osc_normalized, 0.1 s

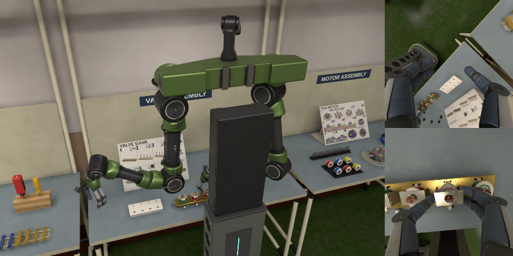R 324 -32 891, 22 -4 -98, 0 -100 4, 46, tips 0 -31 145, 12 32 146, -12 32 147. L 122 582 1137, 0 0 -100, 82 57 0, 60, tips 0 39 145, 12 -38 146, -12 -38 147. Base. Camera -1059 483 2111, 84 -26 -48, -30 -95 0

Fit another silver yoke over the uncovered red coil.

[0.001, 0.000, -0.012, 0.000, 0.000, 0.000, 0.50, 0.000, 0.000, 0.000, 0.000, 0.000, 0.000, 0.000, 0.000, 0.000, 0.000, 0.000, 0.000, 0.000, 0.000, 0.000, 0.04, 0.000, 0.000, 0.000, 0.000, 0.000, 0.000, 0.000, 0.000, 0.000, 0.000, 0.000, 0.000]
